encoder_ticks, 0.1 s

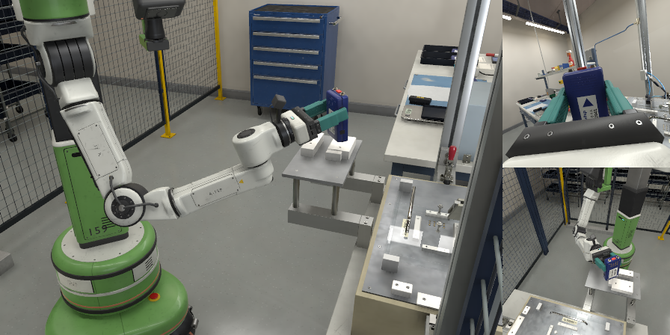R joints -12 27 -60 95 -69 6 -83, 611 575 142, 11 95 30, 99 -11 -1, 66. Torso joints 480. Camera 1475 0 515, -82 34 -46, 39 92 -2
1914,2360,1365,3131,1260,2121,1102,66,480

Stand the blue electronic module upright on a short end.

1777,2280,1438,3166,1283,1947,940,56,480
